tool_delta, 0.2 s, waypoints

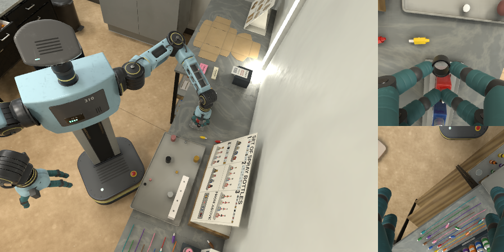R -369 799 189, 0 100 0, 85 0 52, 112, tips 19 -66 131, 19 66 131, -19 66 131, -19 -66 131. L 200 1072 659, 0 100 -1, -97 0 23, 17, tips 18 16 131, 19 -16 131, -19 -7 128, -19 7 128. Base. Camera 1198, 11 86 50, 99 -13 0

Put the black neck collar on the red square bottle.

R500500500500500500500 L431503498499499500485t500492498i500513495m500503499r500497499 B500500500
